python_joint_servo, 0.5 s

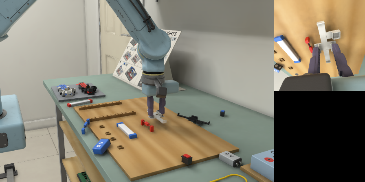R joints 36 44 19 104 -33 42 -102, 535 -201 54, 0 0 -100, 100 -4 0, 26. Torso joints 526. Base. Camera 154 -877 333, 42 87 -27, 90 -44 0
arm.servo_j([0.635, 0.762, 0.336, 1.809, -0.582, 0.734, -1.784])
arm.gripper.move(0.026)
torso.move(0.526)
base.move(0.000, 0.000, 0.000)

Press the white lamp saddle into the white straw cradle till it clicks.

arm.servo_j([0.327, 0.611, 0.183, 2.033, -0.377, 0.599, -1.074])
arm.gripper.move(0.000)
